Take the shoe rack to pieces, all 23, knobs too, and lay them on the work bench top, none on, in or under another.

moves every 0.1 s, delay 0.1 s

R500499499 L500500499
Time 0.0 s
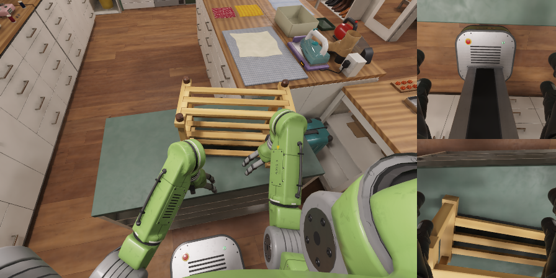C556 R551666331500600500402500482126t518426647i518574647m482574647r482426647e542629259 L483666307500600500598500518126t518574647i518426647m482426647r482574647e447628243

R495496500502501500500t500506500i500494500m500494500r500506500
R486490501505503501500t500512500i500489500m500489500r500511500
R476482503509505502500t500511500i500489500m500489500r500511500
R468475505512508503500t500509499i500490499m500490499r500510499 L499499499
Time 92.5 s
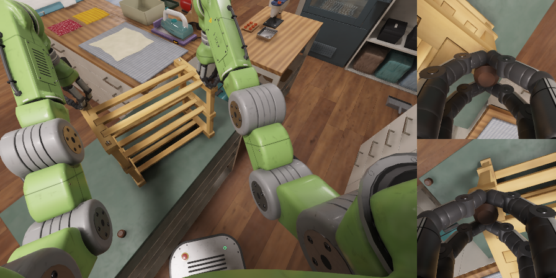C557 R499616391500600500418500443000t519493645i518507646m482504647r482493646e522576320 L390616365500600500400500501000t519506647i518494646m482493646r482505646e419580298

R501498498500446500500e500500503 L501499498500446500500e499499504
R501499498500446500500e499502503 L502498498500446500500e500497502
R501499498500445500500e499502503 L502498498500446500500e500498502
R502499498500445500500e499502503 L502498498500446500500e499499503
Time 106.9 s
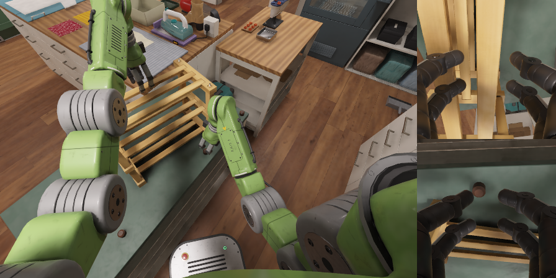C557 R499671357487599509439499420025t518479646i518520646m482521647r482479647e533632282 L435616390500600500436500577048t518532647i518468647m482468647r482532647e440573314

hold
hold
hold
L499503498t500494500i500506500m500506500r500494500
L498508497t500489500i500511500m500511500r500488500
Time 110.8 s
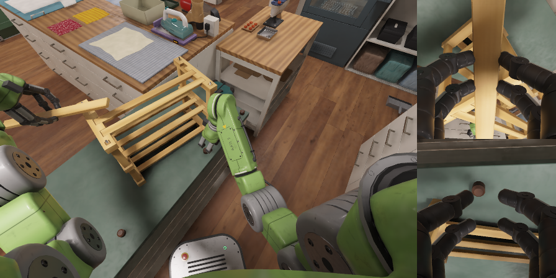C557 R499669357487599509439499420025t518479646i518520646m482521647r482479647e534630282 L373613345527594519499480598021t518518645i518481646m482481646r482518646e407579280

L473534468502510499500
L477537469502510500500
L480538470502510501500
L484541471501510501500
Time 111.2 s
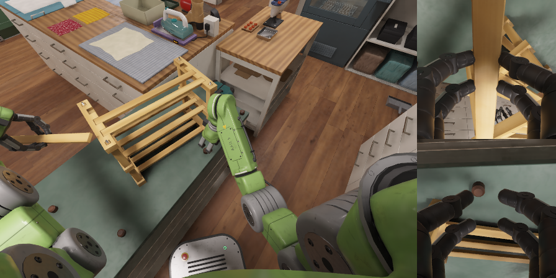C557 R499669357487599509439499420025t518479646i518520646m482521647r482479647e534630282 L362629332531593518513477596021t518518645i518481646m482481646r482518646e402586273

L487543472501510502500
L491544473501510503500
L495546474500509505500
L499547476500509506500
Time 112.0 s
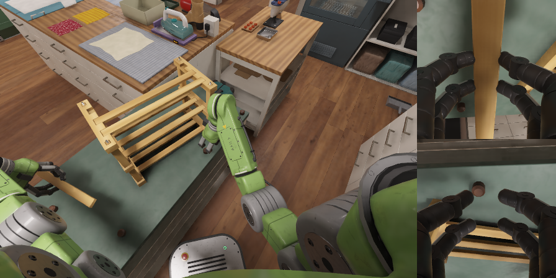C557 R499669357487599509439499420025t518479646i518520646m482521647r482479647e534630283 L359670312522597509543482588021t518518645i518481646m482481646r482518646e410608263

L517547487497510512500
L517542490496510513500
L515537493495509514500
L510532497497506510500
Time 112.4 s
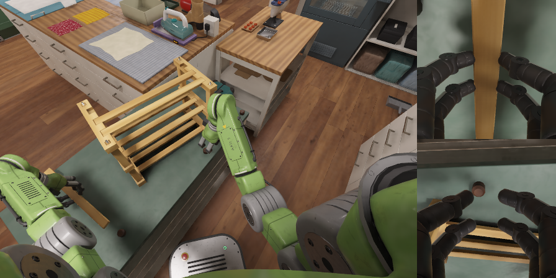C557 R499669357487599509439499420025t518479646i518520646m482521647r482479647e533630283 L364689308505600501558496582021t518518645i518481646m482481646r482518646e421619259

L505528499499503505500
L501519499
L500511499500500501500
hold
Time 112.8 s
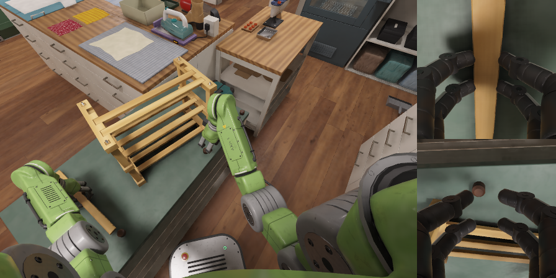C557 R499669357487599509439499420025t518479646i518520646m482521647r482479647e533630283 L365698307500600500560500580021t518518645i518481646m482481646r482518646e424623258

hold
hold
L501499499
Lt500479491i500531485m500531484r500469485
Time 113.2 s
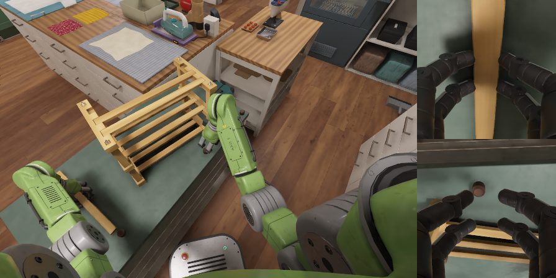C557 R499669357487599509439499420025t518479646i518520646m482521647r482479647e533630283 L365698308500600500560500580021t518518645i518481646m482481646r482518646e423623258

Lt500493497i500511496m500512496r500489496
Lt500501500i500500501m500500501r500500501
Lt500501500i500499500m500499500r500501500
Lt500501500i500499500m500498500r500501500
Lt500501499i500498499m500498499r500501499
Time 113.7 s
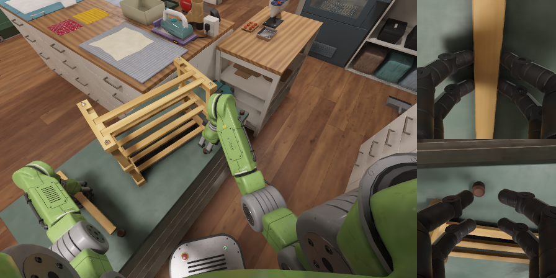C557 R499669357487599509439499420025t518479646i518520646m482521647r482479647e533630283 L365698308500600500560500580027t518521646i518479646m482479646r482521646e423623258

Lt500503499i500497499m500497499r500503499
Lt500503500m500497500
Li500497500m500497500r500503500
Li500498501r500503501
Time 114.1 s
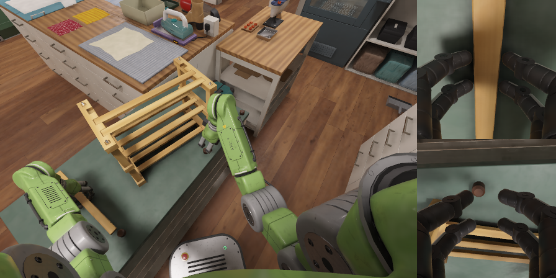C557 R499669357487599509439499420025t518479646i518520646m482521647r482479647e533630283 L365698307500600500560500580033t518524646i518475646m482475646r482525646e423623258

Lt500502501i500498501m500498501
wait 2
Lm500499500
hold
L502500500
hold
Lr500501500
hold
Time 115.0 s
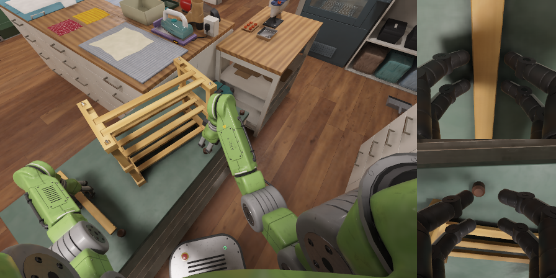C557 R499669357487599509439499420025t518479646i518520646m482521647r482479647e533630283 L365698308500600500560500580036t518526646i518474646m482473646r482526646e423623258

hold
L501488499t500506500i500493500m500494500r500507500
L501474500501499500500i500492500m500493500r500509500
L501460504503495500500i500494500m500495500r500505500
L503453507504491500500i500498500
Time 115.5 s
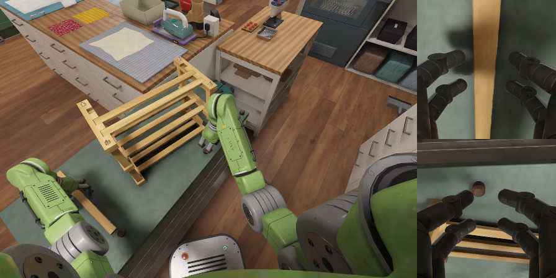C557 R499669357487599509439499420025t518479646i518520646m482521647r482479647e533630283 L366689308500600502557498582048t518532647i518468647m482468647r482533646e425621257

L504448512505490500500
L504447515505489500500i500501500
L505447518504489499500
L505447520504490499500
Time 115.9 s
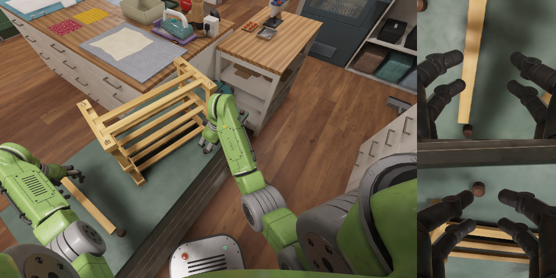C557 R499669357487599509439499420025t518479646i518520646m482521647r482479647e533630283 L367667315499600509544492590048t518532646i518468647m482468647r482533646e425615258

L506448521504490499500
L507449521504490498500
L508449521504489498500
L509450522504489498500
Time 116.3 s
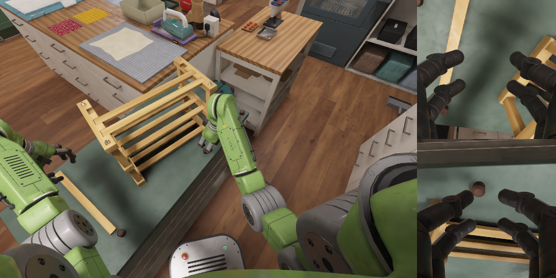C557 R499669357487599509439499420025t518479646i518520646m482521647r482479647e533630283 L370645324498599515529486595048t518532646i518468647m482468647r482533646e423606263

L512452524504488497500
L514453526503487497500
L517455527503487497500
Re500499501 L521457528502487497500e497483522
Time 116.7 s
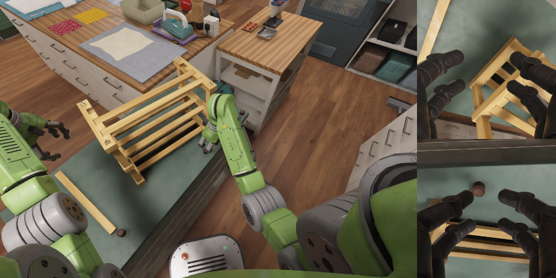C557 R499669357487599509439499420025t518479646i518520646m482521647r482479647e533630283 L375625336499598519511481598048t518532646i518468647m482468647r482533646e421597270

L526461529502486497500e499483522
L530465531502485496500e503482524
Re500499500 L535472531501485496500e507481522
L540477531500485496500
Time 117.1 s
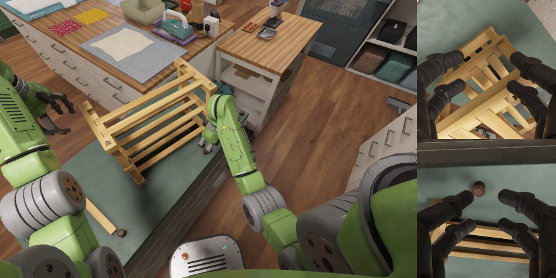C557 R499670357487599509439499420025t518479646i518520646m482521647r482479647e533631282 L387612349500598521488479597048t518532646i518468647m482468647r482533646e422590279

L543483530499486497500
L546488529498486497500
L548492527497487497500
L549495526497488497500
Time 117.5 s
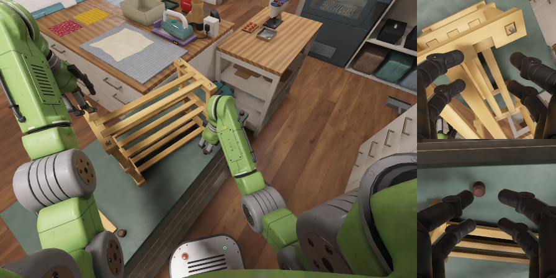C557 R499670357487599509439499420025t518479646i518520646m482521647r482479647e533631282 L406607362500599517467484593048t518532646i518468647m482468647r482533646e428584288

Re500501501 L549499524497488498500e520488519
Re500502501 L550502523496488498500e521488519
Re500502502 L551505522496488498500e521491522
L550507521495488499500
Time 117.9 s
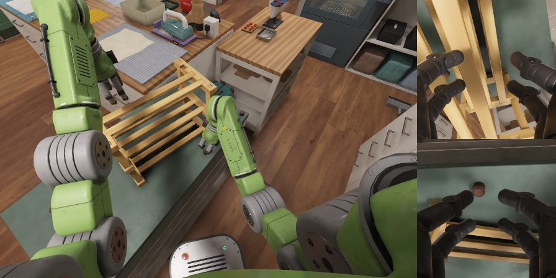C557 R499671357487599509439499420025t518479646i518520646m482521647r482479647e533632282 L430609373500600509449492586048t518532646i518468647m482468647r482533646e437579296

L547510519494488499500
L542513517493488499500
L526515510495491500500
L510513503498495500500
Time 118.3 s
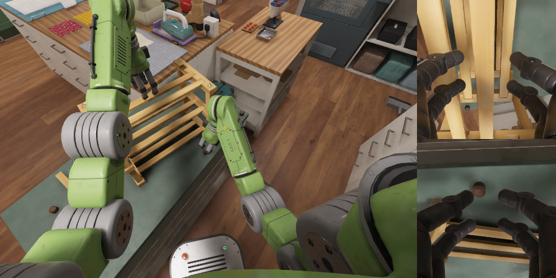C557 R498671357487599509439499420025t518479646i518520646m482521647r482479647e533632282 L444615379499600500437500577048t518532646i518468647m482468647r482533646e445578306

L501508498
hold
hold
hold
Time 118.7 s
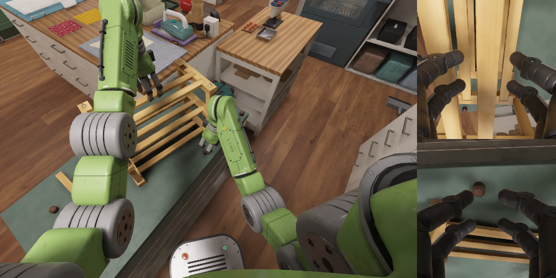C557 R499671357487599509439499420025t518479646i518520646m482521647r482479647e533632282 L445616379500600500436500577048t518532646i518468647m482468647r482533646e445580306

hold
hold
L500504499t500495500i500505500m500505500r500495500
Re500501501 L500508498t500489500i500511500m500511500r500489500e500503500
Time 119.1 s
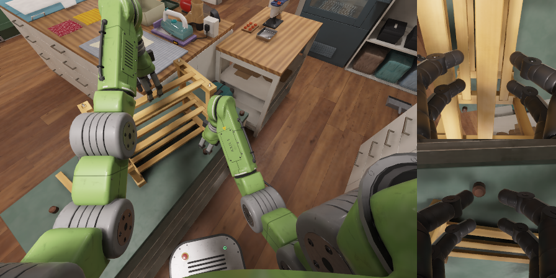C557 R499671357487599509439499420025t518479646i518520646m482521647r482479647e533632282 L444617379500600500436500577046t518531647i518469647m482468647r482532646e445581306

L500511498t500488500i500512500m500512500r500488500e500505500
L500510498t500488500i500512500m500512500r500488500e500506501
Lt500497499i500505499m500505499r500495499e500505501
L500501498t500488495i500518493m500517493r500483493
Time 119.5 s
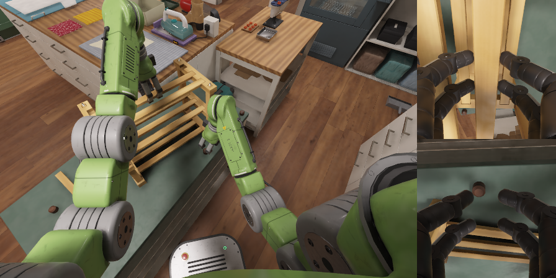C557 R499670357487599509439499420025t518479646i518520646m482521647r482479647e533632282 L444620379500600500436500577025t518520647i518480647m482479647r482521647e445582305

Lt500477488i500533482m500532483r500468483
Lt500470484i500540476m500539477r500460477
Lt500471485r500461478
Lt500472485r500462478
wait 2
L500498498
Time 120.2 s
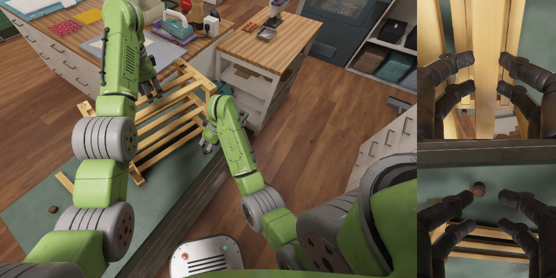C557 R499670357487599509439499420025t518479646i518520646m482521647r482479647e533632282 L444620379500600500436500577021t518518645i518481645m482481645r482519645e445582305

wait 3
L500493498
L500488498
L500483498
L501483497
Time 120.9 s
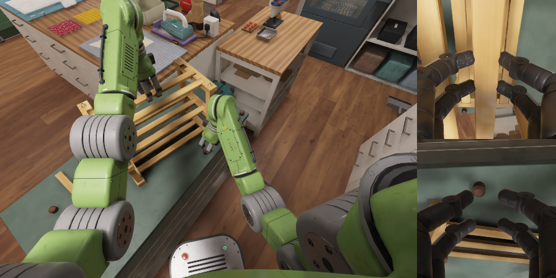C557 R499670357487599509439499420025t518479646i518520646m482521647r482479647e533632282 L444617379500600500436500577021t518518645i518481646m482481645r482519645e445579305

L500488498
hold
hold
hold
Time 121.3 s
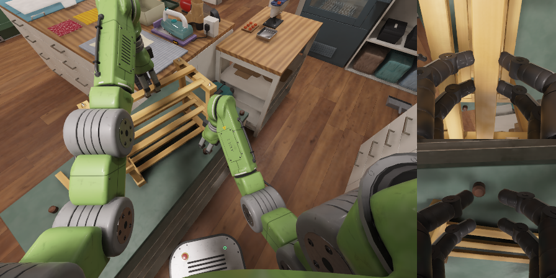C557 R499670357487599509439499420025t518479646i518520646m482521647r482479647e533632282 L444613379500600500436500577021t518518645i518481645m482481645r482519645e445576305

hold
hold
L489491498502502500500
L476482497504504501500
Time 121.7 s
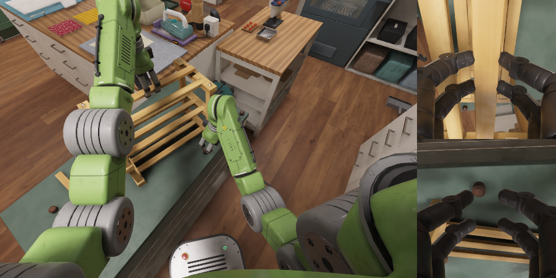C557 R499670357487599509439499420025t518479646i518520646m482521647r482479647e533632282 L443612379500600501437499578021t518518645i518481646m482481645r482519645e444576305

L464476495505506501500
L457473494506508501500
L453473491507509501500
L452475488507510501500
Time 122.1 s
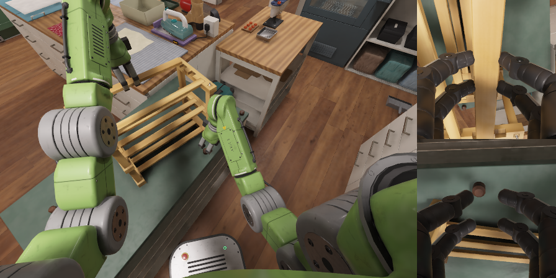C557 R499670357487599509439499420025t518479646i518520646m482521647r482479647e533632282 L425602377499599510446491584021t518518645i518481645m482481645r482519645e436571301

L452479484506511501500
L452482481505511501500
L453487478504511501500e476500486
Re499497502 L453490476504511501500e476505487
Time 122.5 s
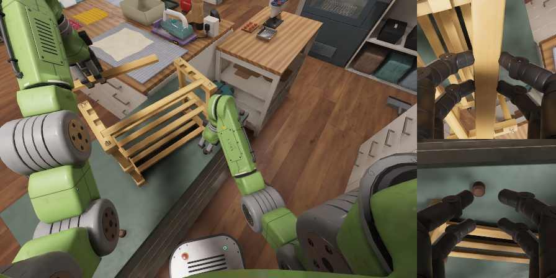C557 R499670357487599509439499420025t518479646i518520646m482521647r482479647e533632282 L405594370501598518460483590021t518518645i518481645m482481645r482519645e427569294

L453495473503511500500e476504486
L454499471502511500500
L456505469502511500500
L457508468502511500500
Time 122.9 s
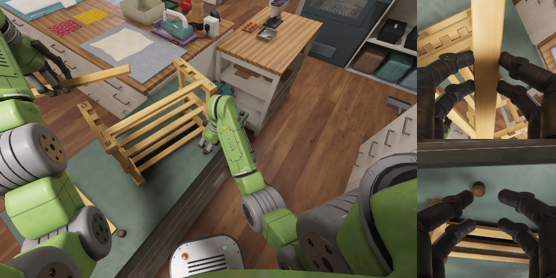C557 R499670357487599509439499420025t518479646i518520646m482521647r482479647e534631282 L385594359504597522476479595021t518518645i518481645m482481645r482518645e417571287

L460514467501512500500e479510484
Re499501502 L462518467500512500500e481513486
L466524467499512500500
L470528468499513500500
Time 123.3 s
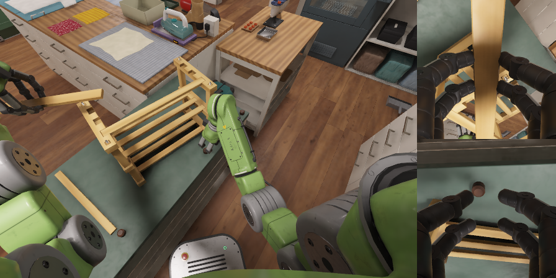C557 R499669357487599509439499420025t518479646i518520646m482521647r482479647e534631282 L367603344509597522495479598021t518518645i518481645m482481645r482518645e409575280

L475535470499513501500
L480539471499513501500
L487543474498512501500
L492546478498512501500
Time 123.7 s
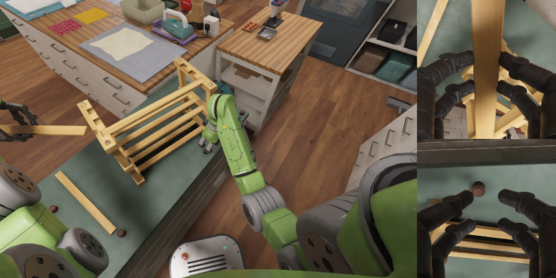C557 R499669357487599509439499420025t518479646i518520646m482521647r482479647e534631283 L359618333512598519512480597021t518518645i518481645m482481645r482518645e406583274

L498549483498512501500
L503551486498511502500
L508551490497510502500
L512551493497510503500
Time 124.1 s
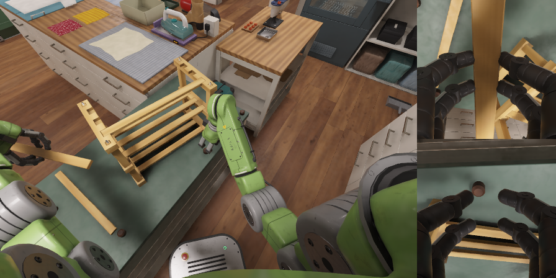C557 R499669357487599509439499420025t518479646i518520646m482521647r482479647e534631283 L359640327513598513528484594021t518518645i518481645m482481645r482518645e409595270

L515551496498509503500
L518550499498509503500
L521549502498509503500
L523548504498509504500
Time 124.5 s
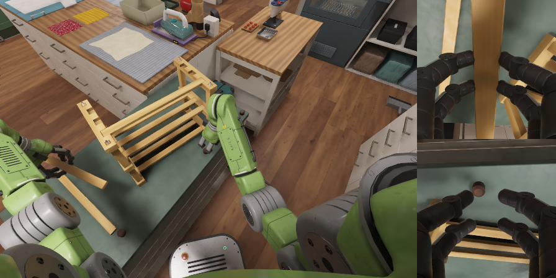C557 R499669357487599509439499420025t518479646i518520646m482521647r482479647e533631283 L366663327511599508542489590021t518518645i518481645m482481645r482518645e415607269

L525547506498508504500
L526546508497508504500
L527545509497509506500
L525543509497510507500
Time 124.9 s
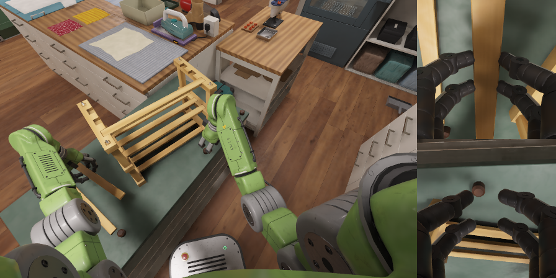C557 R499669357487599509439499420025t518479646i518520646m482521647r482479647e533631283 L376683330505600502554496584021t518518645i518481645m482481645r482518645e422617269

L517538506499507505500
L507530503500504503500
L502520500
L500511499
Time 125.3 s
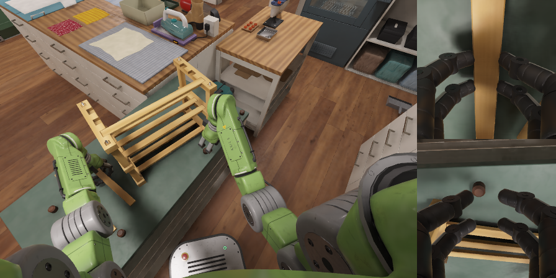C557 R499669357487599509439499420025t518479646i518520646m482521647r482479647e533631282 L380697332500600500560500580021t518518645i518481645m482481645r482518645e424622270

Le499506501
L501500499
hold
hold
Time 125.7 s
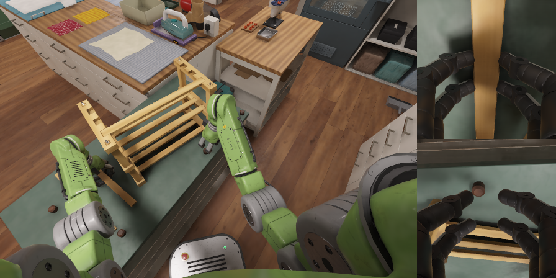C557 R499669357487599509439499420025t518479646i518520646m482521647r482479647e533631283 L380698332500600500560500580021t518518645i518481645m482481645r482518645e424623270

hold
hold
L501499500
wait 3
Lt500486494i500522490m500521491r500479491
Lt500501500i500501500m500501500r500499500
Li500499500m500499500r500501500
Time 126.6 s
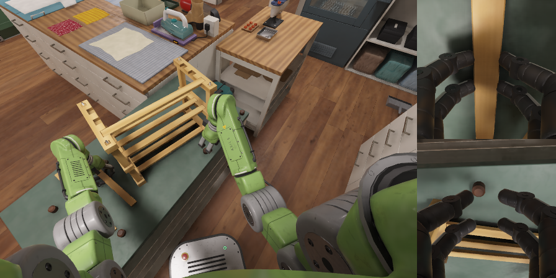C557 R499669357487599509439499420025t518479646i518520646m482521647r482479647e533631283 L380698332500600500560500580023t518520645i518481646m482480646r482519646e424623270

Lt500501500i500499500m500499500r500501500
Lt500501500i500499500m500499500r500501500
Lt500502500i500498500m500498500r500502500
Lt500503500i500497500m500497500r500503500
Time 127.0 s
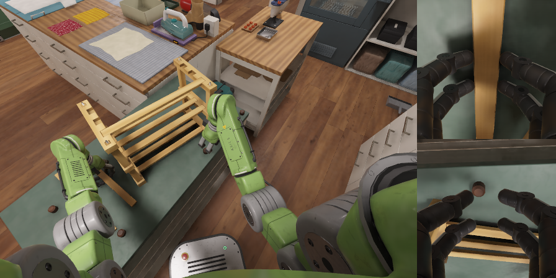C557 R499669357487599509439499420025t518479646i518520646m482521647r482479647e533631283 L380698332500600500560500580028t518522646i518478646m482478646r482522646e424623270

Lt500502500m500498500r500502500
Lt500502500i500497500m500498500r500502500
Lt500502500m500498500r500502500
hold
Lt500501501r500502501
Lt500501501
Li500499500m500499500
hold
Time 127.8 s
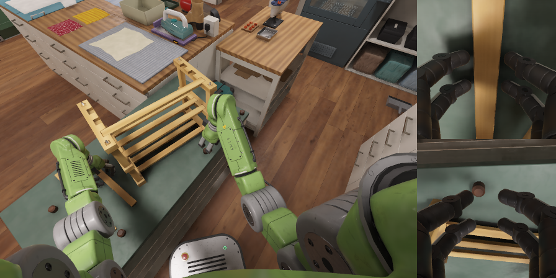C557 R499669357487599509439499420025t518479646i518520646m482521647r482479647e533631283 L380698332500600500560500580036t518526647i518474646m482474646r482527647e424623270

L501495499
L501487499
L500480500500498500500
L500476502500495500500
L499479504500491500500
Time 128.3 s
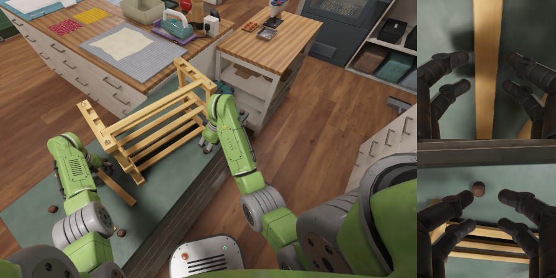C557 R499669357487599509439499420025t518479646i518520646m482521647r482479647e533631283 L380692333500600500558500581037t518526647i518473646m482474646r482527647e425621269

L498486507499487500500
L496492509499485500500
L497495510500484500500
L497495508500486501500
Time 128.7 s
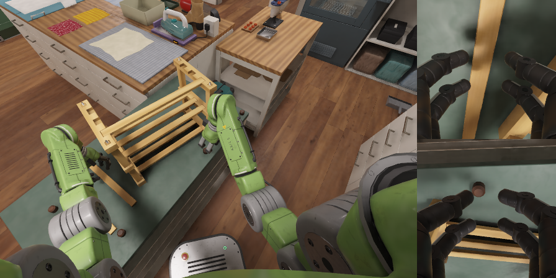C557 R499669357487599509439499420025t518479646i518520646m482521647r482479647e533631283 L379687336500600500542500591037t518526647i518473646m482474646r482527647e422619273

L498495506500488501500
L499496504500492500500
hold
hold
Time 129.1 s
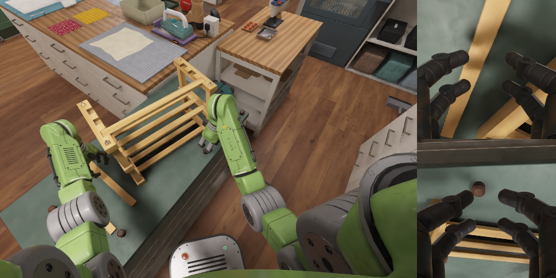C557 R499669357487599509439499420025t518479646i518520646m482521647r482479647e533631282 L378686339500600499527501596037t518526647i518473646m482474646r482527647e421619275

hold
B500498503
B499491513
B499482526
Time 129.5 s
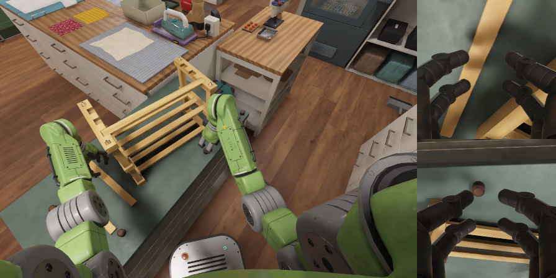C557 R499669357487599509439499420025t518479646i518520646m482521647r482479647e534631282 L378686339500600499527501596037t518526647i518473646m482474646r482527647e422619275

B499472540
B499464552
B498456562
B498451569
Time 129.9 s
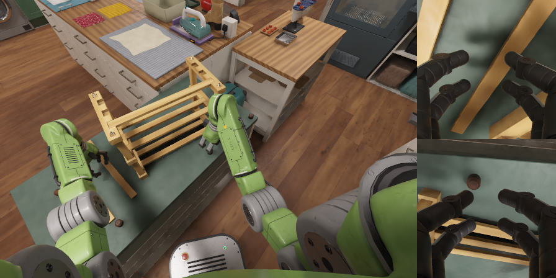C557 R500669357487599509439499420025t518479646i518520646m482521647r482479647e534631283 L378686339500600499528501596037t518526647i518473646m482474646r482527647e422619275

B499448574
B500447576
B499448576
B499451573
